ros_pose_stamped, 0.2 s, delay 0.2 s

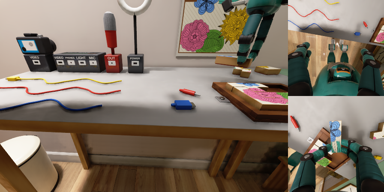R 473 -280 864, 0 0 -100, 60 -80 0, 20, tips 0 -18 145, 12 19 146, -12 18 146. L 368 49 1020, 0 0 -100, 0 -100 0, 126, tips 0 75 145, 12 -74 147, -12 -74 147. Base. Camera 183 -6 907, 89 -6 -45, -7 -100 0
right_pose: {position: {x: 0.4725, y: -0.2803, z: 0.8638}, orientation: {x: 0.949, y: 0.314, z: -0.001, w: 0.002}}
right_gripper: {position: 0.0199}
right_thumb: {thumb_x: 0.0000, thumb_y: -0.0184, thumb_z: 0.1448}
right_index: {index_x: 0.0115, index_y: 0.0188, index_z: 0.1463}
right_middle: {middle_x: -0.0115, middle_y: 0.0183, middle_z: 0.1464}
left_pose: {position: {x: 0.3684, y: 0.0488, z: 1.0204}, orientation: {x: 1.000, y: 0.000, z: 0.000, w: 0.000}}
left_gripper: {position: 0.1261}
left_thumb: {thumb_x: 0.0000, thumb_y: 0.0751, thumb_z: 0.1454}
left_index: {index_x: 0.0115, index_y: -0.0741, index_z: 0.1465}
left_middle: {middle_x: -0.0115, middle_y: -0.0741, middle_z: 0.1465}
base: {forward: 0.0000, left: 0.0000, turn_left: 0.000}

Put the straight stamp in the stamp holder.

right_pose: {position: {x: 0.4653, y: -0.2901, z: 0.8633}, orientation: {x: 0.896, y: 0.445, z: 0.000, w: 0.001}}
right_gripper: {position: 0.0051}
right_thumb: {thumb_x: 0.0000, thumb_y: -0.0045, thumb_z: 0.1390}
right_index: {index_x: 0.0115, index_y: 0.0088, index_z: 0.1427}
right_middle: {middle_x: -0.0115, middle_y: 0.0071, middle_z: 0.1423}
left_pose: {position: {x: 0.3685, y: 0.0488, z: 1.0200}, orientation: {x: 1.000, y: 0.000, z: 0.000, w: 0.000}}
base: {forward: 0.0001, left: -0.0001, turn_left: 0.000}
